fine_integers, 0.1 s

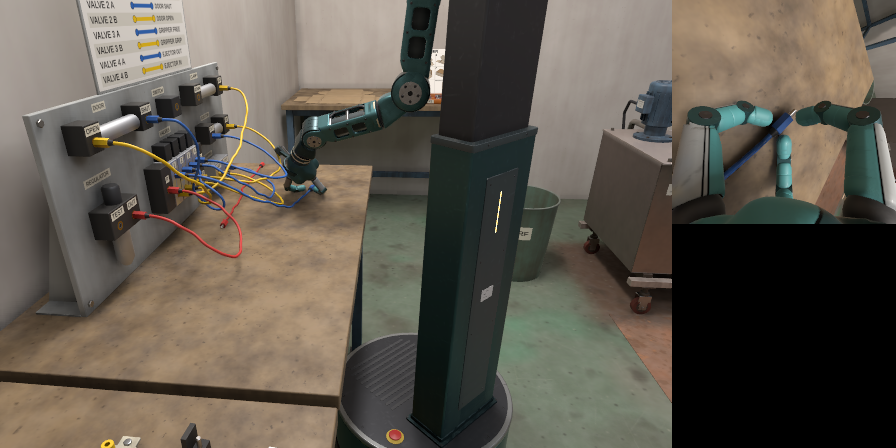R 395 101 811, 38 -54 -75, -50 -80 33, 31, tips 0 -23 136, 20 12 137, -21 12 136. Base. Camera -689 864 1290, 71 -56 -42, -63 -78 -2
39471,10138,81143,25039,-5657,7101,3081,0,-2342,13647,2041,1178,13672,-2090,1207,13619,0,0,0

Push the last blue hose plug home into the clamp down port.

39400,10006,80801,24962,-5644,7107,982,0,-1242,13647,1041,578,13672,-1090,607,13619,-25,0,-4
